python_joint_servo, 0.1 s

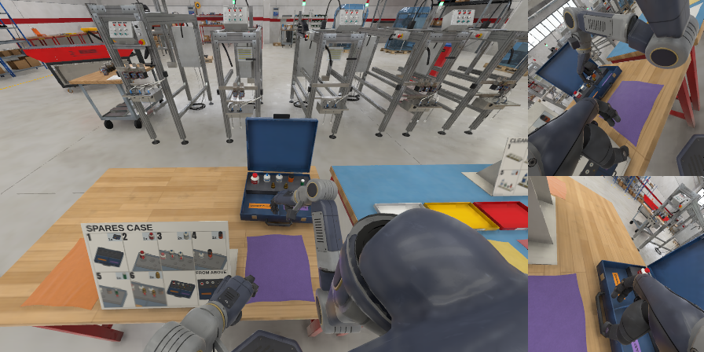R joints 61 12 -30 112 32 -93 -36, 414 -324 127, 0 0 -100, 96 27 0, 45, tips 15 17 124, 24 77 125, 6 77 125, -10 40 66, -21 39 59. L joints -24 -9 -30 130 3 -81 -11, 231 -64 142, 5 -7 -100, -46 88 -9, 44, tips 15 -17 124, 23 -77 126, 6 -76 125, -10 -40 66, -22 -39 59. Torso joints 636. Base. Head -32 42. Camera 103 -45 704, 63 -39 -67, -53 -85 0
right.servo_j([1.072, 0.207, -0.520, 1.953, 0.553, -1.628, -0.636])
right.gripper.move(0.045)
right.move_thumb(0.015, 0.017, 0.124)
right.move_index(0.024, 0.077, 0.125)
right.move_middle(0.006, 0.077, 0.125)
right.move_ring(-0.010, 0.040, 0.066)
right.move_little(-0.021, 0.039, 0.059)
left.servo_j([-0.416, -0.162, -0.517, 2.273, 0.046, -1.407, -0.187])
left.gripper.move(0.044)
left.move_thumb(0.015, -0.017, 0.124)
left.move_index(0.023, -0.077, 0.126)
left.move_middle(0.006, -0.076, 0.125)
left.move_ring(-0.010, -0.040, 0.066)
left.move_little(-0.022, -0.039, 0.059)
torso.move(0.636)
base.move(0.000, 0.000, 0.000)
head.move(-0.560, 0.734)

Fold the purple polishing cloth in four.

right.servo_j([1.079, 0.200, -0.521, 1.942, 0.604, -1.656, -0.729])
right.move_thumb(0.015, 0.016, 0.124)
left.servo_j([-0.428, -0.102, -0.528, 2.205, 0.133, -1.413, -0.250])
left.move_middle(0.006, -0.077, 0.125)
left.move_ring(-0.010, -0.040, 0.065)
left.move_little(-0.021, -0.039, 0.059)
